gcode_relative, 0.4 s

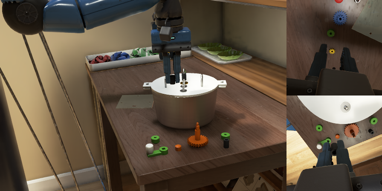R 386 -198 182, 0 1 -100, 97 -25 0, 13. L 486 157 147, 0 0 -100, -99 14 0, 28. Base. Camera 129 -961 447, 21 91 -36, 96 -25 -8

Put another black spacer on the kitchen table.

T1 G91 G1 X-8.5 Y-70.9 Z-78.1 A-0.1 B0.2 C8.9 S0.0
T2 G91 G1 X-8.1 Y-102.6 Z25.8 A0.0 B-0.1 C-6.5 S28.0
